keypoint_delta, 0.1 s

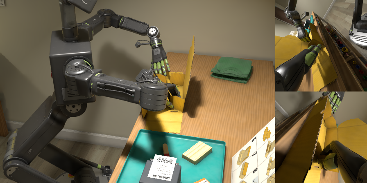R 144 874 1364, 47 85 -22, 43 0 90, 0, tips 15 40 123, 18 52 125, 3 51 124, -13 49 121, -27 49 109. L 117 870 1683, 36 93 -9, 12 5 99, 30, tips 55 -104 75, 27 -143 96, 4 -153 102, -17 -144 97, -39 -120 88. Base. Camera 1732, -1 50 86, 100 2 0

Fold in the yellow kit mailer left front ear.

R501507499498501499498501499t504528485i501482492m501494496r500498499l500500500 L505504492508498497499497489t500500500i500500500m500499499r499500500l500498496 B500500500
